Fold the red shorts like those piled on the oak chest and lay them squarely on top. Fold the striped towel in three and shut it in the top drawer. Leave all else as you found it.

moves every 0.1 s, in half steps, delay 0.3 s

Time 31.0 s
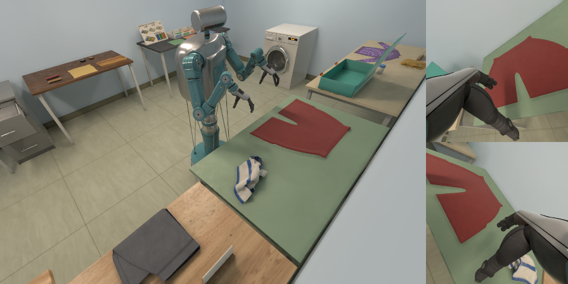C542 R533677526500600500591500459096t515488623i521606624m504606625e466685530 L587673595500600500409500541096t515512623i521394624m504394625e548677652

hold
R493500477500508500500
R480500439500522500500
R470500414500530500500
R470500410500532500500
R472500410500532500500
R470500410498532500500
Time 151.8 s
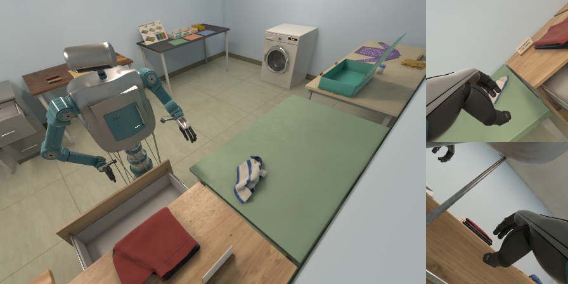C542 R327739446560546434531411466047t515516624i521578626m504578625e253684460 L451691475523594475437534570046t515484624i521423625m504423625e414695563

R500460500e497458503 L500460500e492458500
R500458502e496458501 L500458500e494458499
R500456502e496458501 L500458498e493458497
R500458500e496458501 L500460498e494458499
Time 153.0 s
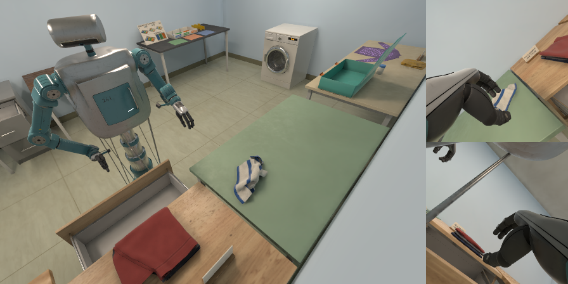C542 R327715446560546434531411466047t515516624i521578626m504578625e252659462 L451667474523594475437534570046t515484624i521423625m504423625e409669563

hold
hold
R516484470506494507500t500503500i501496500m500497500 L489498488502498502500t500497500i500503500m500503500
R533466437511488514500t501506499i500496499m500498499 L478498476503496503500t500496500i500502500m500501500
R540460423514484517500t500503500i500498500m500498500 L474500467505494505500t501489499i500506500m500503500
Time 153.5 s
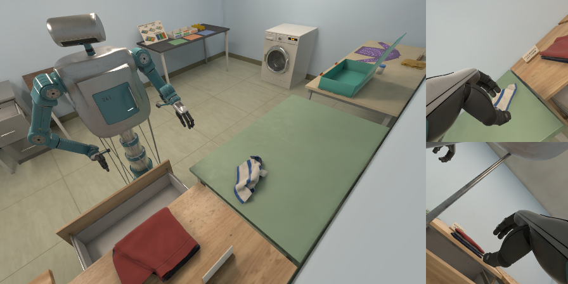C542 R327714446559546434531411466047t515516624i521578626m504578625e252659462 L451667474523594475437534570046t515484624i521423625m504423625e409670562

R541460427512482518500t500504500i500497500m500499500 L474500467505494505500t500500501i500499500m500501500
R540458430512482516500t500508499i500494499m500497500 L473500471505494505500t500494499i500504500m500503499e501498461
R539458428512482516500t500499500i501500500m500499500 L473500473503494503500t499504500i500499500m500501500e514494470
R539458426512484516500i500502500 L475500471503494503500e522490472
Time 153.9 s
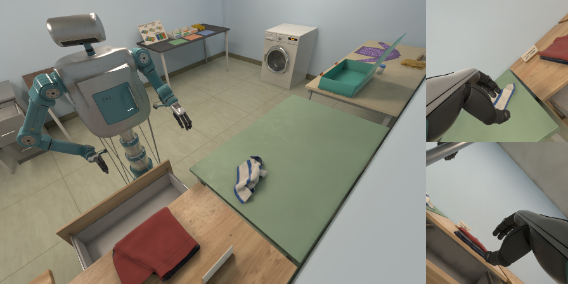C542 R334709434559558444543418462040t515520624i521574625m504575625e247650447 L446667469521595478434530568036t516477624i521427625m504425625e407671553

R539460428514484517500 L475500471505494505500e522490468
R539460428514482517500 L475500473505494505500e511492465
R539460428512482516500 L473502473503494505500e507492466
R539460428512484516500 L473502471503494505500e513488466
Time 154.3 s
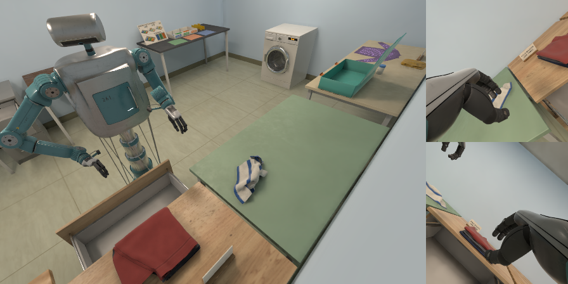C542 R342700419558569457558428461038t515521624i521573625m504574625e246638432 L440667463519596482430526566038t515480624i521426625m504426625e410669547

R542462433512484518500 L473500471503494505500e518486463
R548466450508480519500 L471500472503492505500e514486460
R552470468504476520500 L469500472503492505500e499490459
R552474478502476520500 L469500472503492505500
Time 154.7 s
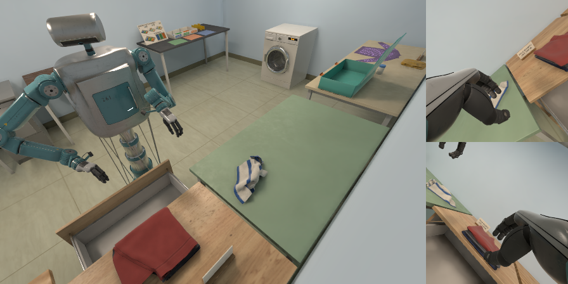C542 R350692404553580471571440463039t515520624i521574625m504574625e248628423 L435668458516598486426522563039t515480624i521426625m504426625e413667539

R551476482500476518500 L470502476503492505500
R547478483500478516500 L473504479503492505500
R544480484501482514500 L475504481503494505500
R539480483501484514500 L480502482503494503500
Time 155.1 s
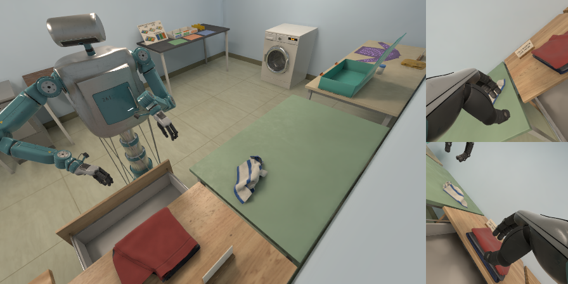C542 R361687397544588482584452475039t515520624i521574625m504574625e256623414 L428668452513599489421517559040t515480624i521426625m504426625e410665531

R540482485501482514500 L480502482503494503500
R540482485501482514500 L477502481503494503500
R542482486501482514500 L477502481503494503500e494488475
R546480486502480516500 L475502479501492506500e504484472
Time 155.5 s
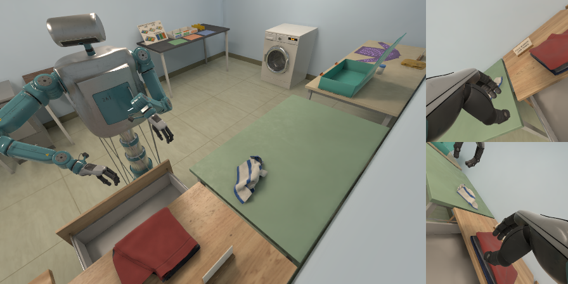C542 R370683394537592488592462487039t515520624i521574625m504574625e268613405 L423669448511599492418513555040t515480624i521426625m504426625e406664525

R551478482500478520500 L470502476501490506500e505480468
R548476477500480518500 L472502476503492505500e503480469
R542476478500482516500e600432506 L477500479503494505500e502482471
R538482485500482516500e576464510 L475500481503494505500e499484476
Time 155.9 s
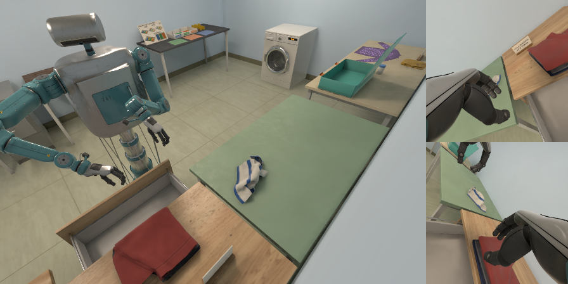C542 R379679391528596494596472501039t515520624i521574625m504574625e289595398 L417669443508600494414509550040t515480624i521426625m504426625e406661519

R542484486500480518500e575480514 L473500479503492503500e498482472
R551482482500478520500e586490518 L470502476503492505500e497478470
R557480481501476522500e591502523 L468504474504492507500e494476466
R559478481500476520500e590518525 L470502474501490506500e491476467
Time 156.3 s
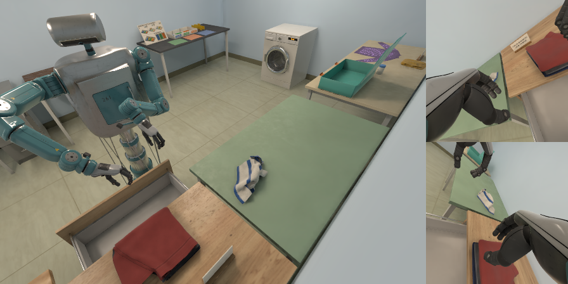C542 R388675387516599497598485515039t515520624i521574625m504574625e308585400 L411669439504600497411505546040t515480624i521426625m504426625e406657512

R541484489501482514500e562522519 L478502482501492504500e491484477
R516492496 L488500492
R502498498
hold
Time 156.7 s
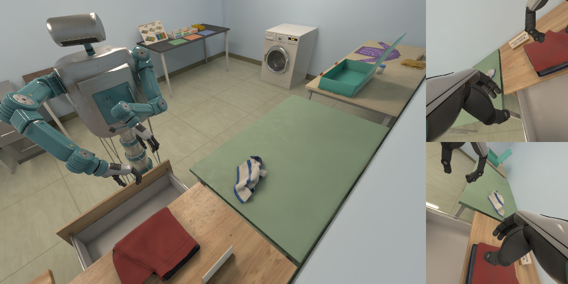C542 R399670383501600500595499532039t515520624i521574625m504574625e325588405 L405670434501600500408501540040t515480624i521426625m504426625e404652506

hold
B501504500
B502513500
B504524500
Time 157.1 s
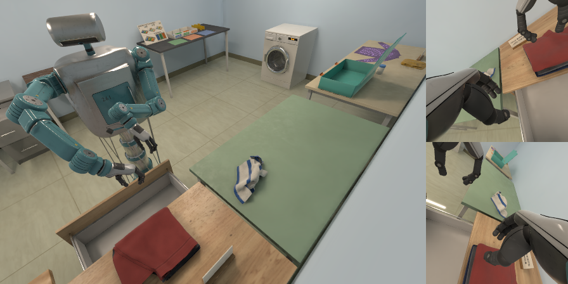C542 R400670383500600500594500534039t515520624i521574625m504574625e326588405 L404670433500600500408500539040t515480624i521426625m504426625e404652506

B506534500
B507544500
R502500502 B508552500
L502500502 B509558500
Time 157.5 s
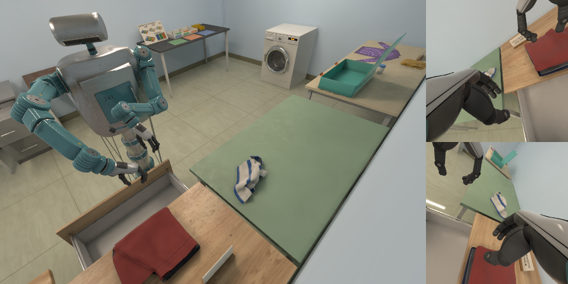C542 R406670387500600500594500534039t515520624i521574625m504574625e334588410 L410670437500600500408500539040t515480624i521426625m504426625e412652511

B510561501
B510563501
B510563500
B510561500
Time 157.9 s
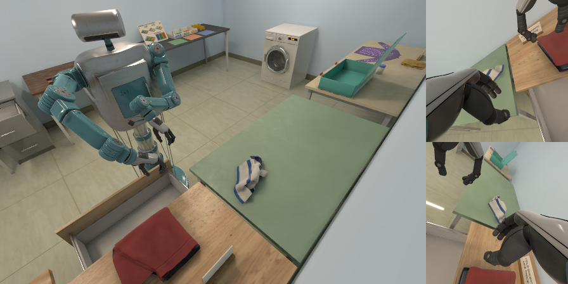C542 R426670401500600500594500534039t515520624i521574625m504574625e355588424 L430670451500600500408500539040t515480624i521426625m504426625e433652525

B510556500
B509550500
B507543500
B505534500
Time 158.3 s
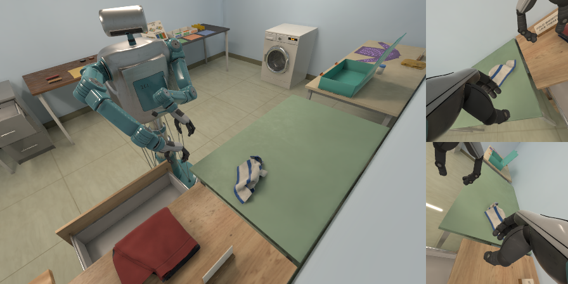C542 R450670416500600500594500534039t515520624i521574625m504574625e378588439 L454670466500600500408500539040t515480624i521426625m504426625e456652540

B503523500
B502511500
B504504500
B512503500
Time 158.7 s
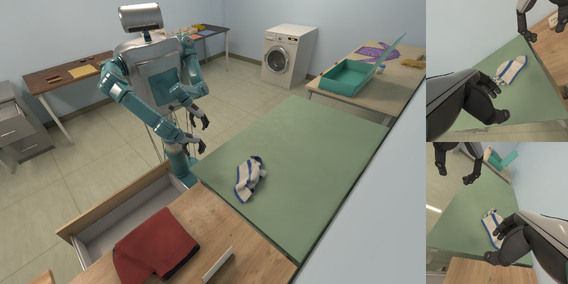C542 R466670426500600500594500534039t515520624i521574625m504574625e391588448 L469670476500600500408500539040t515480624i521426625m504426625e469652549

B524508500
B536513500
B546517500
B553519500
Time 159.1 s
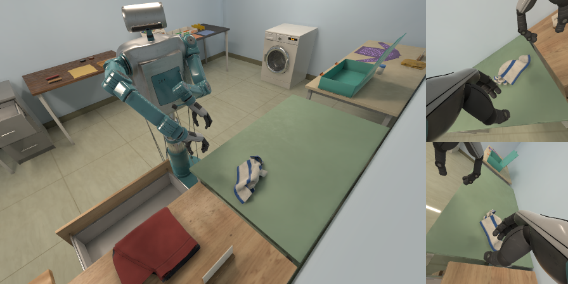C542 R469670425501600500594500534039t515520624i521574625m504574625e396588445 L472670475500600500408501539040t515480624i521426625m504426625e475652547

B556520500
B557520500
B555519500
B549517500
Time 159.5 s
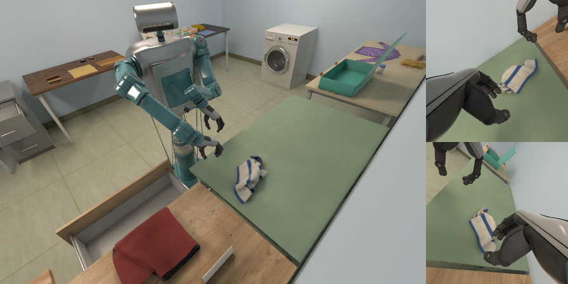C542 R489670415500600500594500534039t515520624i521574625m504574625e418588434 L493670465500600500408500539040t515480624i521426625m504426625e496652536

B541514500
B531511500
B520507500
hold
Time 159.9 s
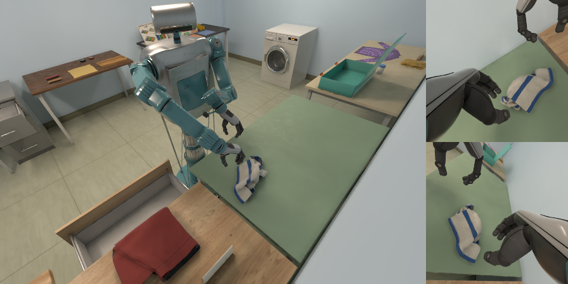C542 R512670403500600500594500534039t515520624i521574625m504574625e438588423 L515670453500600500408500539040t515480624i521426625m504426625e517652524

hold
hold
hold
hold
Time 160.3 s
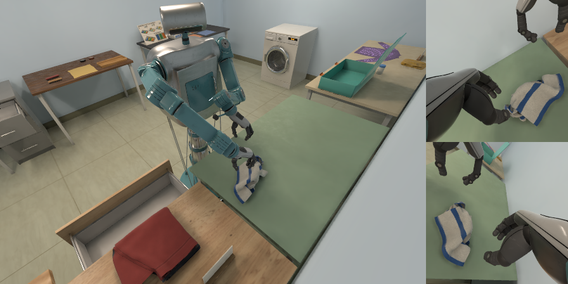C542 R519670399500600500594500534039t515520624i521574625m504574625e443588421 L522670449500600500408500539040t515480624i521426625m504426625e521652522

hold
hold
hold
R500504500 L500504500
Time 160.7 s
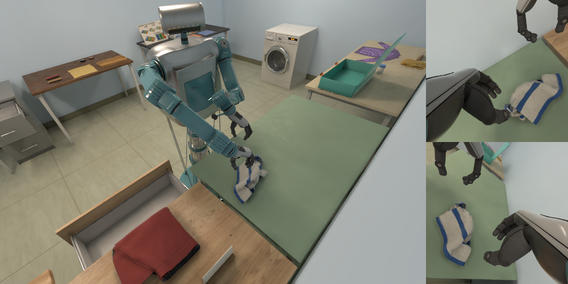C542 R518670399500600500594500534039t515520624i521574625m504574625e443588421 L522670449500600500408500539040t515480624i521426625m504426625e521652522

R502516500e497518497 L502514500e500514500
R500530500e494534493 L500528500e498532498
R500542500e494544491 L500542500e490548500
R500550498e496550491 L500552498e482554504
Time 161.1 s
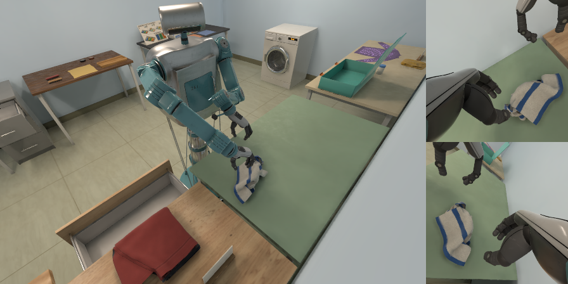C542 R518671399500600500594500534039t515520624i521574625m504574625e443589420 L521671449500600500408500539040t515480624i521426625m504426625e521653522

R500548500e496546491 L500548500e484552502
R500542500e496542491 L500542500e487550499
R502542500500500500500e498540490 L500542500e487550499
R500540500e498538492 L500540500e489548498
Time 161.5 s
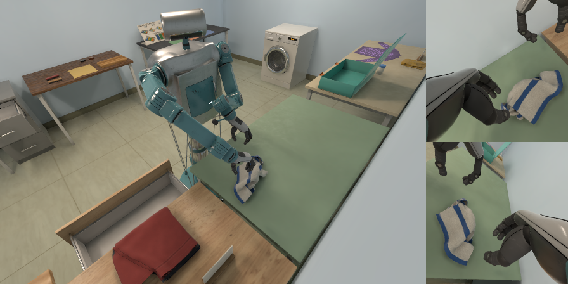C542 R518681399500600500594500534039t515520624i521574625m504574625e442600418 L522681449500600500408500539040t515480624i521426625m504426625e518664523

R500538500e496536491 L500538500e491546496
R500540500e496538491 L500542500e489548498
R500540500e496538491 L500544500502500502500e493548497
R500540500e496538491 L502548498e499546496
